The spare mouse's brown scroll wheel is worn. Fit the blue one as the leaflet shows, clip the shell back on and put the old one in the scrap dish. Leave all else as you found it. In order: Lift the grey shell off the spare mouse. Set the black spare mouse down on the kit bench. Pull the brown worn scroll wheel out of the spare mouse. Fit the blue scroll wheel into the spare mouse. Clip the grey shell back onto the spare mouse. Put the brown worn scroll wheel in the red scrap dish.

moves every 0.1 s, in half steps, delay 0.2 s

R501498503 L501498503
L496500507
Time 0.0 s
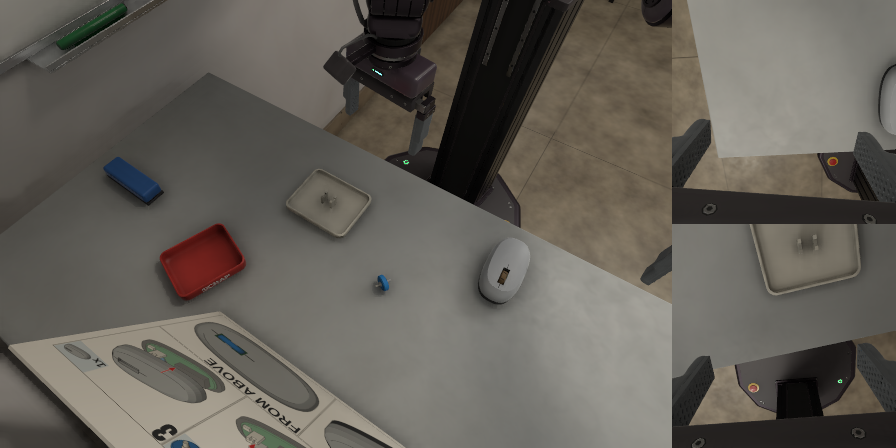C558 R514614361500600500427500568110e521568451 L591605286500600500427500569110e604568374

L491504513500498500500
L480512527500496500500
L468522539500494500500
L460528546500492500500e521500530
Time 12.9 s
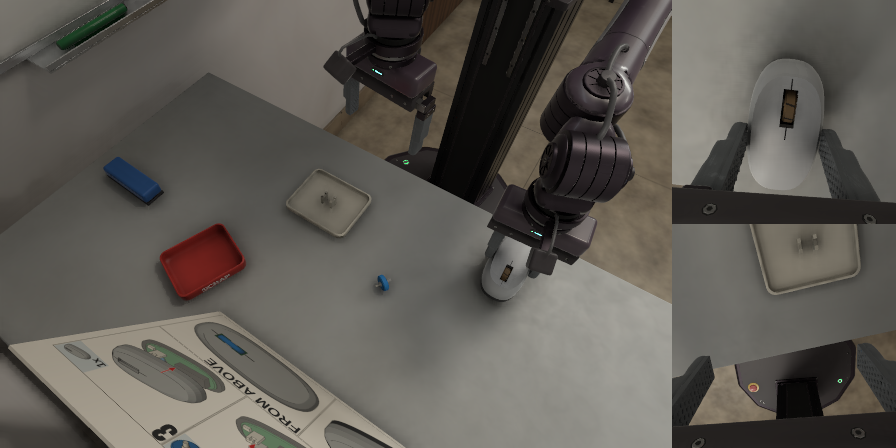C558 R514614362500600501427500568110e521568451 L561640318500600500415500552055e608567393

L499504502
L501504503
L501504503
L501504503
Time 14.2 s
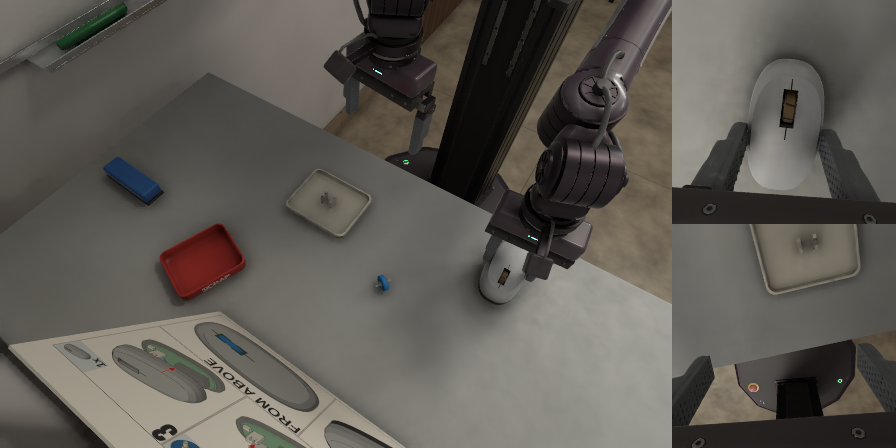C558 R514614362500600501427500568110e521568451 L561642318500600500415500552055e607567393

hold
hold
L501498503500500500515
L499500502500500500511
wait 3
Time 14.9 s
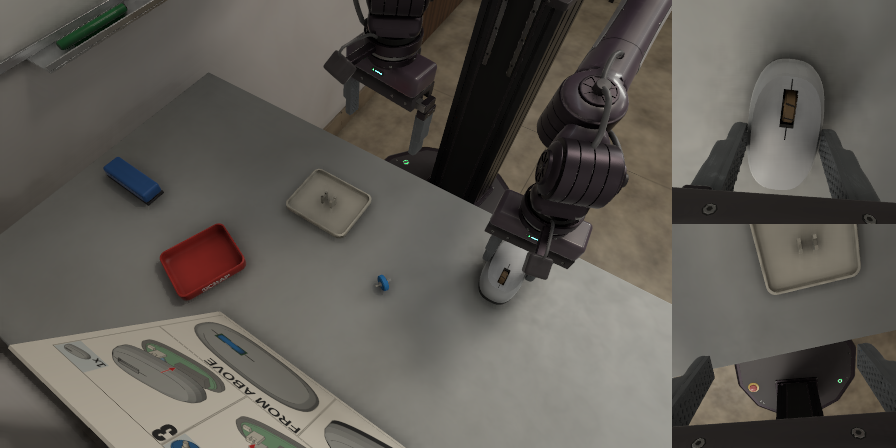C558 R514614362500600501427500568110e521568451 L561643319500600500415500552066e607567393

L502498501
hold
hold
hold
hold
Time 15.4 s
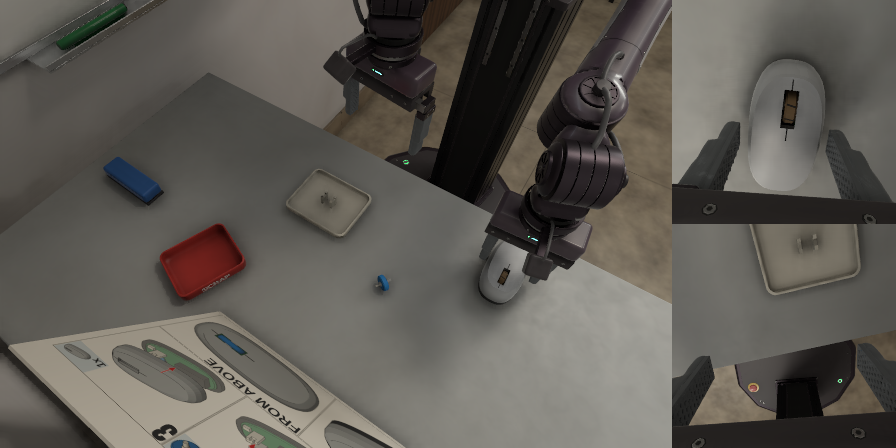C558 R514614362500600501427500568110e521568451 L561643318500600500415500552066e607567393

hold
L501502503
L501506503
L499508502
L499508502
L500508500
L502508501
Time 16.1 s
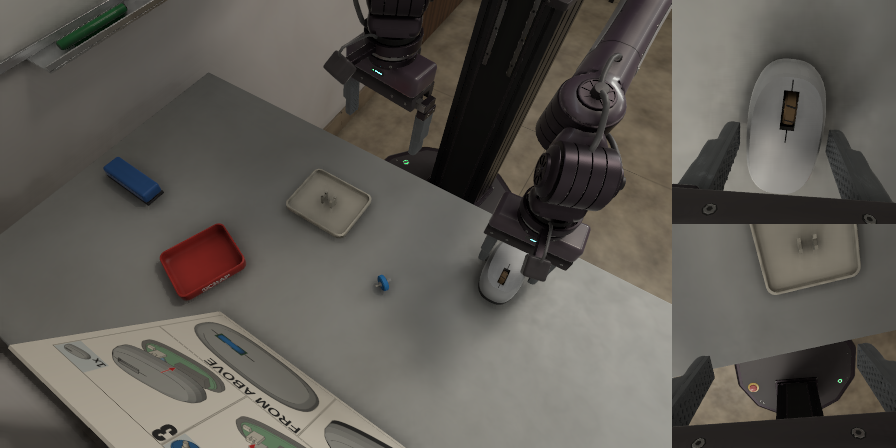C558 R514614362500600501427500568110e521568451 L561644319500600500415500552066e606567393

L502506501
L501504503
hold
hold
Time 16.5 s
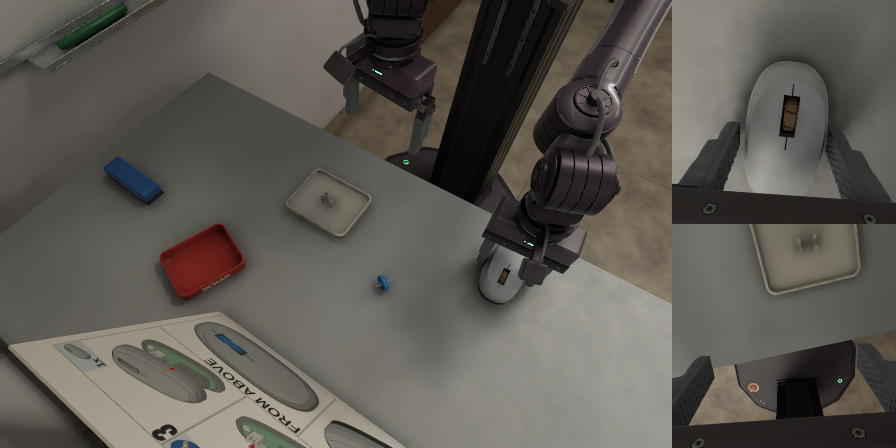C558 R514614362500600501427500568110e521568451 L561646318500600500415500552066e605567393

L500498500500500500460
L500498500500500500460
L502498501500500500460
L501498503500500500460
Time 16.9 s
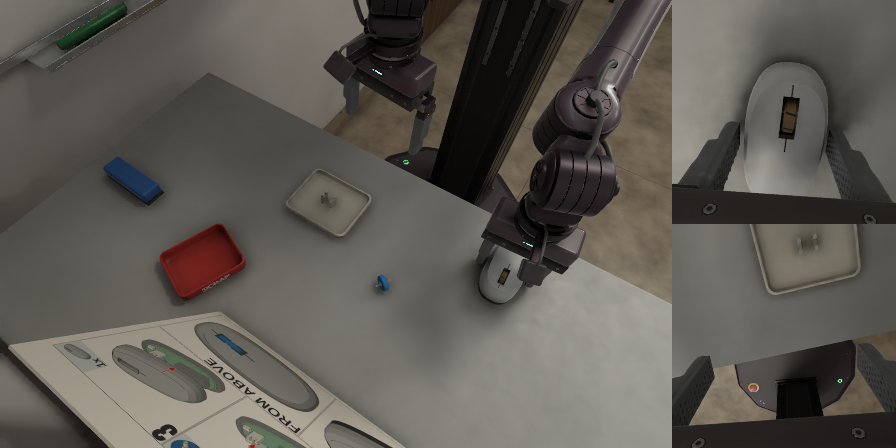C558 R514614362500600501427500568110e521568451 L561646318500600500415500552062e605567392

L501498503500500500490
L501498503500500500490
L501500503500500500490
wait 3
L501496503
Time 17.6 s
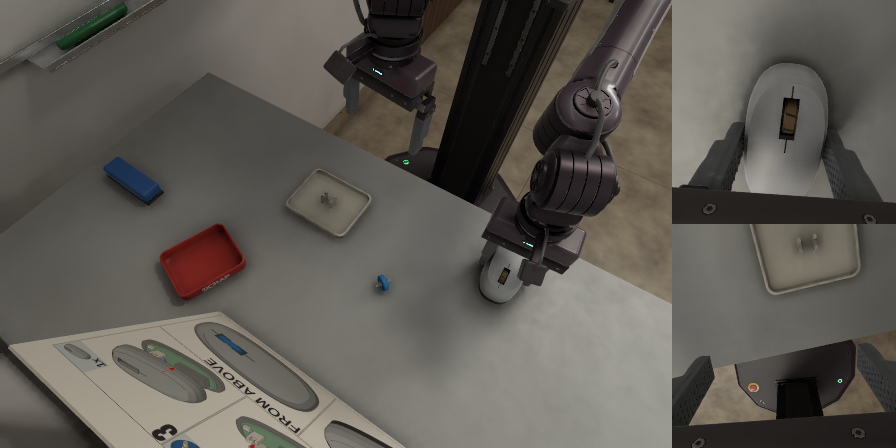C558 R514614362500600501427500568110e521568451 L561646318500600500415500552057e605567393

L501494503
L500492500
L500490500
L501486503
L501486503
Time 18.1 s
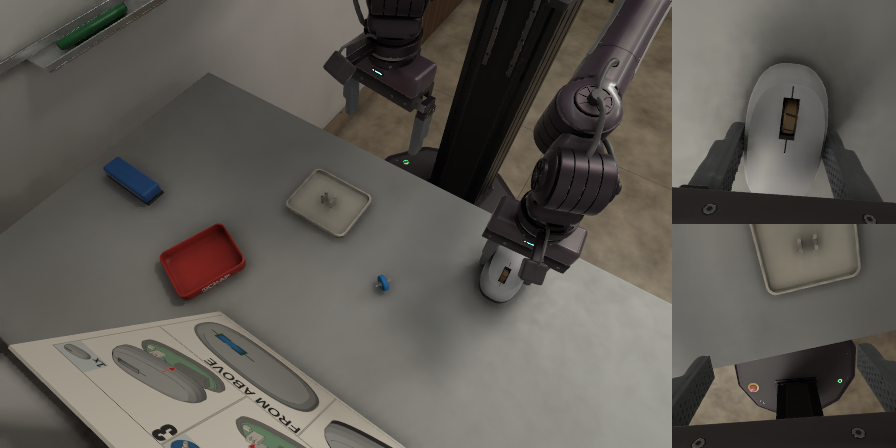C558 R514614362500600501427500568110e521568451 L561645318500600500415500552057e605567393

L501488503
L499490502
L499492502
hold
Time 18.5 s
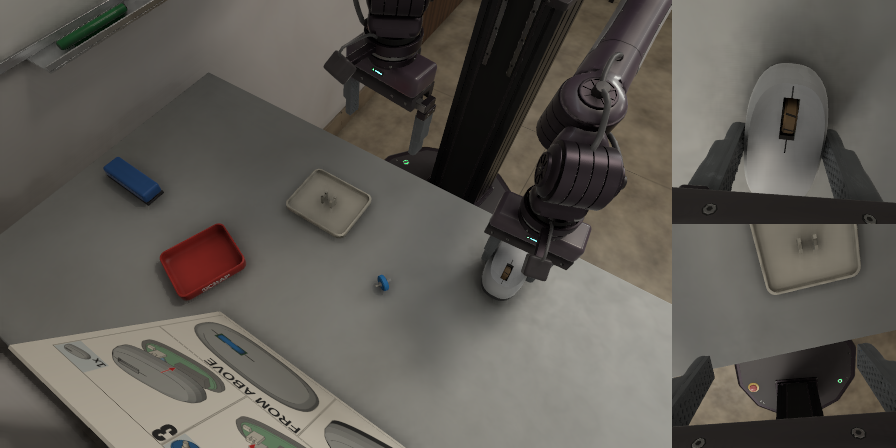C558 R514614362500600501427500568110e521568451 L561643319500600500415500552057e606567393

hold
hold
R501498503498500499473
R502500501497498501500 L501496503500504500500
R502500501494496501500 L499490504498508499500
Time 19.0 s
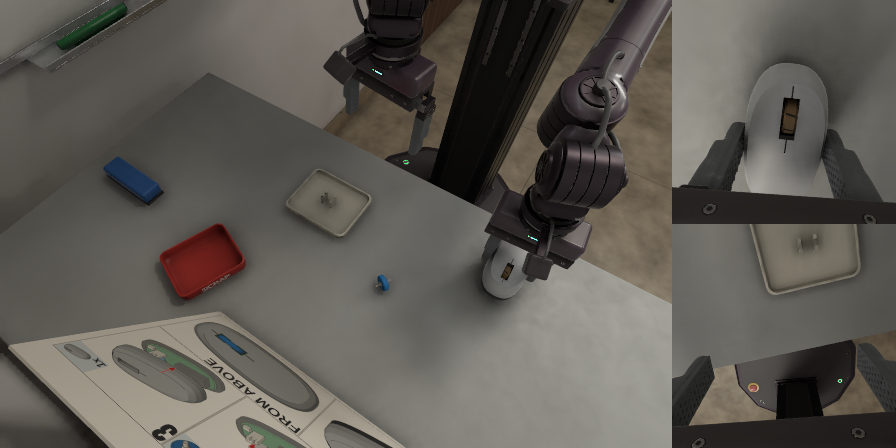C558 R514614362500600500427500568110e522568451 L561642319500600500415500553057e607567393

R500500500492494502500 L498486503497508501500
R501500498488494500500 L498482503500512500500
R504502498486492500500 L497476505500516500500
R502502497484490502500 L497472505500520500500
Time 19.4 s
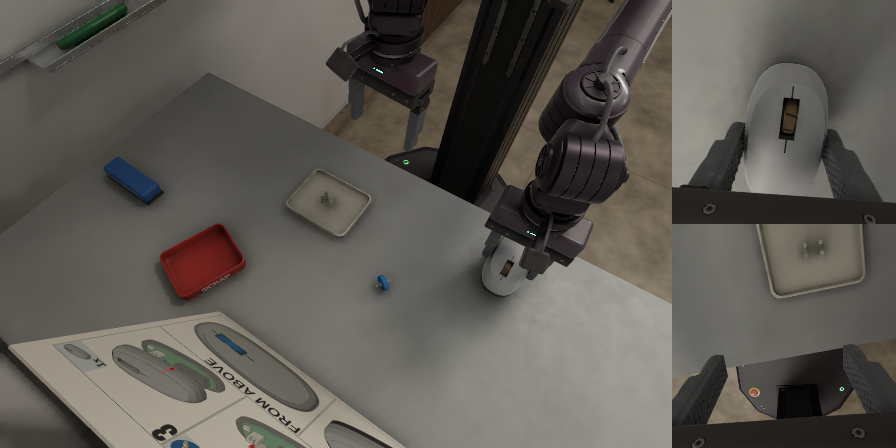C558 R514615361500600494424504565083e522568454 L560640319500600500419500558057e608567393

R503502495482488502500 L494472506500522500500
R504502493477486502500 L493472507500524500500
R506502494476484501500 L492472509500526500500
R505502496475484502500 L492474509500528500500
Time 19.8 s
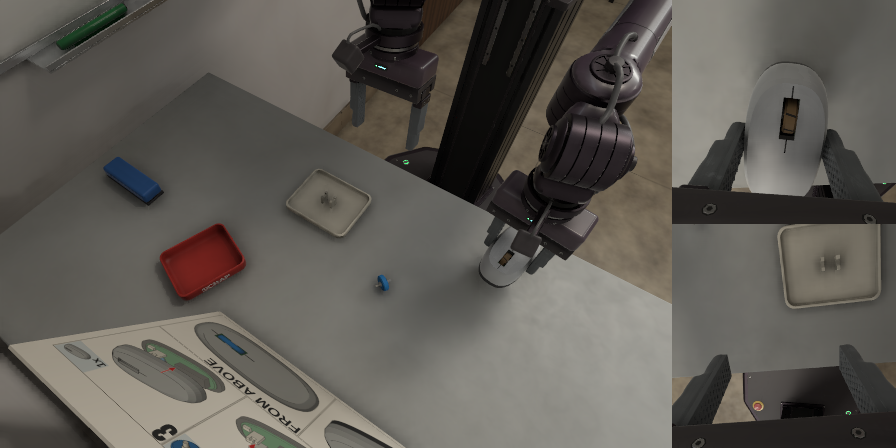C558 R515615359500598478418513555083e524568460 L559633320500600500432500573057e612567392

R505502496475484502500 L492476509500528500500
R504502493476484501500 L489478510500528500500
R505500492476484501500 L489482510500530500500
R507500493475484502500 L490482508500530500500
